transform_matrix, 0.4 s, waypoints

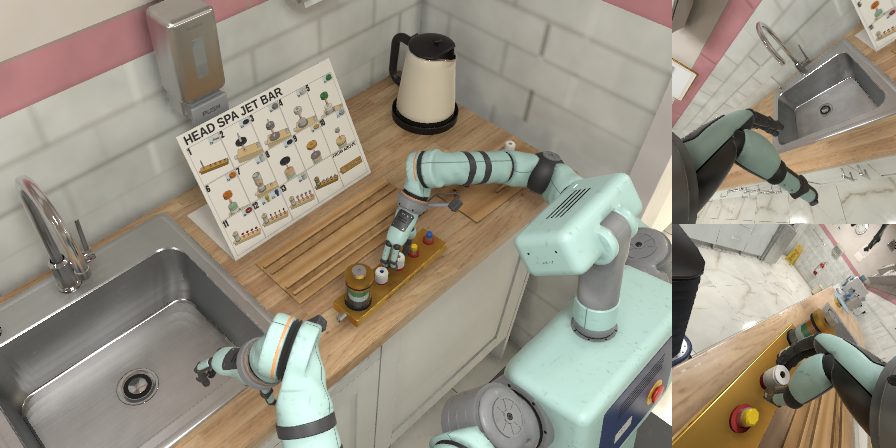R 481 -6 55, 0 -1 -100, -13 99 -1, 32, tips 12 17 104, 20 62 105, 5 62 105. L 356 478 272, 0 1 -100, -91 -42 -1, 81, tips 13 10 103, 18 -89 104, 3 -90 105. Base. Camera -88 690 1118, 50 -46 -73, -68 -73 -1
right matrix: -0.992 -0.128 0.000 0.481 -0.128 0.992 -0.011 -0.006 0.002 -0.011 -1.000 0.055; gripper: 0.032; thumb: 0.012 0.017 0.104; index: 0.020 0.062 0.105; middle: 0.005 0.062 0.105
left matrix: 0.419 -0.908 0.005 0.356 -0.908 -0.419 0.007 0.478 -0.004 -0.007 -1.000 0.272; gripper: 0.081; thumb: 0.013 0.010 0.103; index: 0.018 -0.089 0.104; middle: 0.003 -0.090 0.105
base: 0.000 0.000 0.000

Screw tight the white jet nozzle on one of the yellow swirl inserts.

right matrix: -0.681 -0.732 -0.004 0.481 -0.732 0.681 -0.006 -0.004 0.007 -0.001 -1.000 0.056; gripper: 0.025; thumb: 0.012 0.022 0.104; index: 0.020 0.058 0.105; middle: 0.005 0.057 0.105
left matrix: 0.419 -0.908 0.005 0.356 -0.908 -0.419 0.007 0.479 -0.004 -0.007 -1.000 0.272
